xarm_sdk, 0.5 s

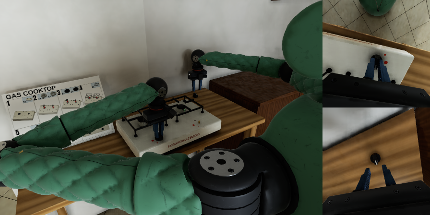R 958 -205 865, 0 0 -100, -3 -100 0, 34. L 549 208 894, 1 0 -100, -16 99 0, 11. Camera -139 432 1408, 83 -29 -47, -35 -93 -5
right.set_servo_cartesian([957.5, -204.7, 865.2, -180.0, 0.0, -2.0])
right.set_gripper_position(259)
left.set_servo_cartesian([548.6, 207.8, 894.1, -179.9, 0.4, -171.0])
left.set_gripper_position(87)

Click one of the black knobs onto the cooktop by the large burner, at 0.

right.set_servo_cartesian([956.8, -204.9, 846.6, -179.9, -0.1, -2.0])
left.set_servo_cartesian([547.8, 207.8, 895.6, -180.1, -0.1, -171.0])
left.set_gripper_position(219)
